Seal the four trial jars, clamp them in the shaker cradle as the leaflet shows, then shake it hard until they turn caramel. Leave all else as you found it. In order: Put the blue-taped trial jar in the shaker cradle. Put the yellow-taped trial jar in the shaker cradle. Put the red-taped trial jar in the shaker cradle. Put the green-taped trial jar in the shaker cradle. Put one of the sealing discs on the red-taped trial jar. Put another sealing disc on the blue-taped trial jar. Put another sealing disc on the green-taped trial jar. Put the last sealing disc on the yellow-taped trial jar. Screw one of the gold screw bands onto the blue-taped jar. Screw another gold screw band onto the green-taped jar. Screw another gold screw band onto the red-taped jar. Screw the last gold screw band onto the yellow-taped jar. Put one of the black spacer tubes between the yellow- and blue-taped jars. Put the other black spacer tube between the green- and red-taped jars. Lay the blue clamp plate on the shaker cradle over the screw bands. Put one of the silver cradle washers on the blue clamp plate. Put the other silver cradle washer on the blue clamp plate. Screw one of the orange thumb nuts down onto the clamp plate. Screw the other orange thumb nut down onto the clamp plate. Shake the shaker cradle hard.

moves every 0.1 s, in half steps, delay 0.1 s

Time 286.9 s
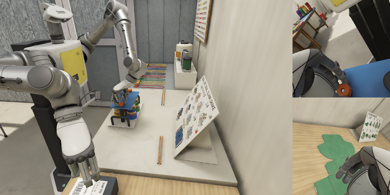C526 R463589322499600500546501411040t514523634i526579635m507578635r489544571e365518335 L462607450499600499596502529019t516468634i528433635m506433635r489453561e459490498

Li500499500
Lt500500499i500499500m500499500
L497498504500494498500t500501500i500497500m500497500
L497498504500458498500t499505500i499492500m500493500r500501503
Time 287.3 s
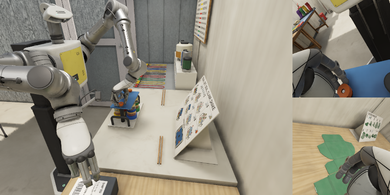C526 R463589322499600500546501411040t514523634i526579635m507578635r489544571e365518335 L462607450499600499596502529024t515471634i528431636m505431635r489453561e459490498

L496498502500418500500t499505500i499493500m501491500r500501506
L497498504498396500500i498496500m501495500
L499498506498390500500t500501500m501500500r500501506
L499498504498390500500t500499500r500502505
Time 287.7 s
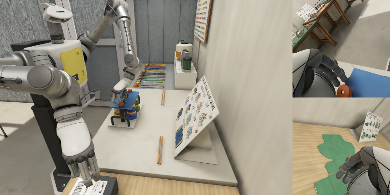C526 R463589322499600500546501411040t514523634i526579635m507578635r489544571e365518335 L461607450500600499564501577037t514476634i526424636m506423635r489455566e458485505

L498498500498390500500r500502504
L498498500500394500500
L497500504502396500500t500499500r500500501e580572603
L497500508500394500500e579592578
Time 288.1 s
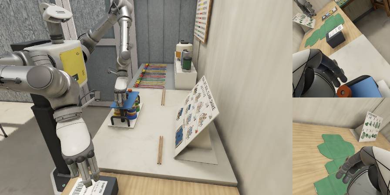C526 R462589322499600500546501411040t514523634i526579635m507578635r489544571e365518335 L461607449501600499492501600034t514475634i526424636m507425635r489457571e463484519

L499496508500392498500e551578520
L498494500498392498500e518548455
L494498497500390498500
L496498499500390498500
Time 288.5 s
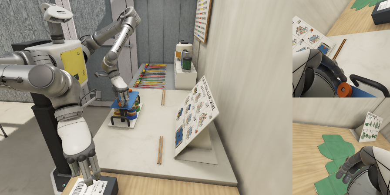C526 R463589322499600500546500411040t514523634i526579635m507578635r489544571e365519335 L461607450500600500431500572034t514474634i526424636m507425635r489456571e474499525

L498500500502390498500e479522402
L498500502502392498500
L498498502502392498500
L498498500502390498500
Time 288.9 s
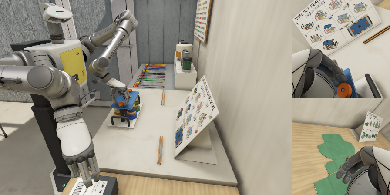C526 R463589322499600500546501411040t514523634i526579635m507578635r489544571e365518335 L461607449500600500400500502034t514474634i526424636m507425635r489456571e471503507

L498498500502390500500e489538445
L498500500502392500500e488532453
L498500502502392500500
L498500502500392500500
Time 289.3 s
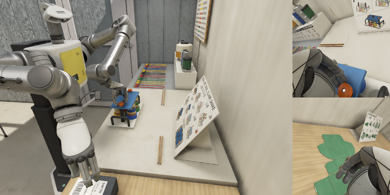C526 R463589322499600500546501411040t514523634i526579635m507578635r489544571e365518335 L462607449500600501435501424034t514474634i526424636m507425635r489456571e469510496

L500498502500390500500
L500498502500390500500
L500500502500392500500
L500500502500392500500e526536533
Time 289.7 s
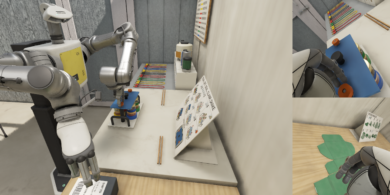C526 R463589322500600500546500411040t514523634i526579635m507578635r489544571e365518335 L462606449500600501498501400034t514474634i526424636m507425635r489456571e472519496

L501498504500396502500
L501498504498430502500
L500500502498470500500
hold
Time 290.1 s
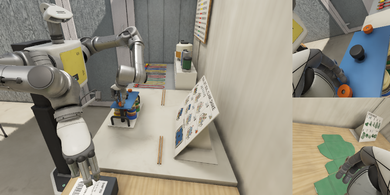C526 R463589322499600500546501411040t514523634i526579635m507578635r489544571e365518335 L462607450499600501562501422034t514474634i526424636m507425635r489456571e477525504

hold
L498500502i500502500m500501500
Lt501496500i500506500m500504500
L499502504t501493500i500509500m500508500
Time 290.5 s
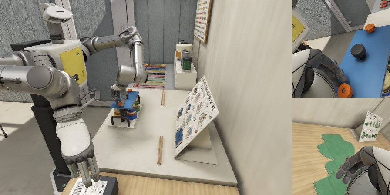C526 R462589322500600500546501411040t514523634i526579635m507578635r489544571e365518335 L462607449499600501563501422033t515474634i526425636m507425635r489456571e478525504

L498500502500508500500t502490500i500506500m500510500
L498500502500544500500t500499500i500506500m500505500
L496500502500584500500i500503500m500500499
L496500502500604500500t501484495i498510496m500507496r500500499
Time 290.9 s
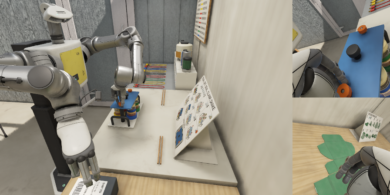C526 R463589322499600500546501411040t514523634i526579635m507578635r489544571e365518335 L462607450499600501546501411023t515471635i526432636m507432636r489456571e477525502

L496498501500608500500t504467488i497517494m499513494r500500497
L496498502500608498500t505458480i496523490m499518491e470456470
L496498502500610498500t505460481m499517492r500500497
L497498504500610498500t505460481i496525490m500517492r500500497
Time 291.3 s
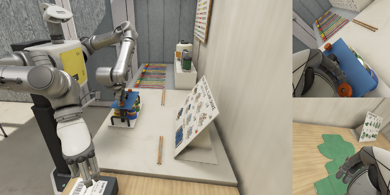C526 R463589322499600500546501411040t514523634i526579635m507578635r489544571e365518335 L462607449499600501470501405019t516468634i526432636m506434634r489456568e471518495

L499496504500608500500t505461482r500500497
L498498502500608500500t504461482r500500497
L498498502500608500500t504461482r500499497
L498498500500608500500t504462483i494523491m498516493r500499497e503460542
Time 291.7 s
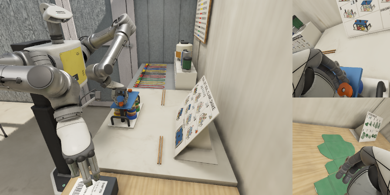C526 R463589322499600500546501411040t514523634i526579635m507578635r489544571e365518335 L462607449500600501411501454018t516468634i528432636m508434634r489456565e469508498

L498498500498608500500t504464484r500499497
L498498500498608500500t504465484i494522491m499515493
L498498500498608500500t504465485r500499498
L496498501498608500500t504465485e520484590
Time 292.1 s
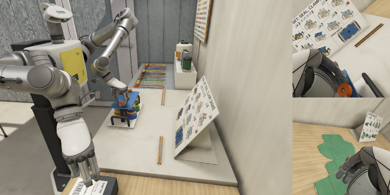C526 R463589322499600500546501411040t514523634i526579635m507578635r489544571e365518335 L462607449501600501405501531019t516468634i525431636m507434634r489455561e471501510

L496498502498608500500t504464484r500498499
L494498503500608500500t504463484i498523491m499515493e502474574
L494498503500608502500t504463484i498524491
L494500501500606502500t504463484m499516493e447428469
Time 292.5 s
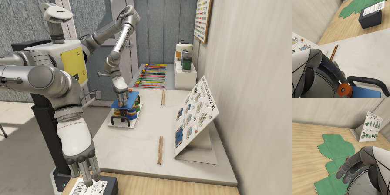C526 R463589322499600500546501411040t514523634i526579635m507578635r489544571e365519335 L462607449502600500454501589019t516467634i526431636m507434634r489453560e474497527

L494498501498602502500t504464484i495523491e424422409
L496496501498604502500t504465485m499515494e427446389
L495498505502606502500t504465485i495521492m499513494e451484402
L499498504500606500500t503466486i497521492
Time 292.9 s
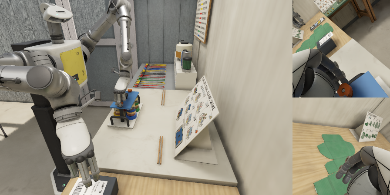C526 R462589322500600500546501411040t514523634i526579635m507578635r489544571e365518335 L461607449501600498529501596019t516468634i525432636m506435635r489453560e461483515

L501498504500606500500t503466486m500512494
L499498504502606500500t503467487
L499498504502602500500t503468487e496540438
L499498506502568500500t503469488
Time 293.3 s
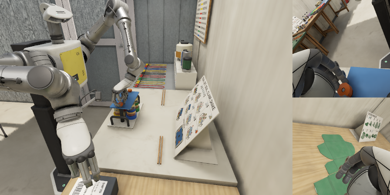C526 R463589322499600500546501411040t514523634i526579635m507578635r489544571e365518335 L461607449499600498588502548019t516467634i527431636m507434635r489453560e459487503

L499498506502528500500t502470488
Lt502470488
Lt503469488i496521492
Lt502474491i497517494m499511496
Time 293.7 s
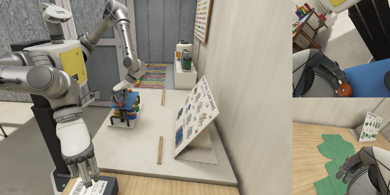C526 R462589322500600500546501411040t514523634i526579635m507578635r489544571e365518335 L461607449499600499596502528019t516467634i527431636m507434635r489453560e458490497

Lt500490497i499507498m500504498
L499496506t500501500i499500500m501500500
Li500499500m501499500
L499496504t500501500
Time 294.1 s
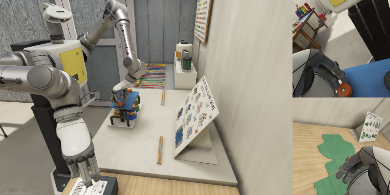C526 R463589322499600500546501411040t514523634i526579635m507578635r489544571e365518335 L461607450499600499596501528021t515468634i527430636m507432635r489453560e458490497

Li500500499m500500499
L494498503500494500500t500502499i500498499m500499499
L494498501500460500500t499506500i499494499m500495499r500501503
L496498501500418500500t499507500m500493500r500501505
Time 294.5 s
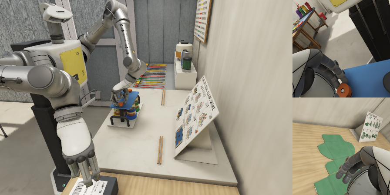C526 R463589322499600500546501411040t514523634i526579635m507578635r489544571e365518335 L461607450499600499596501529025t515470634i527429636m507430635r489453560e458490497

L496498502498394500500i499497500m500495500r500501506
L496496502498388498500t500501500r500501506
L496496501498388500500t500498500m500501500r500501505
L498496498498388500500r500502504
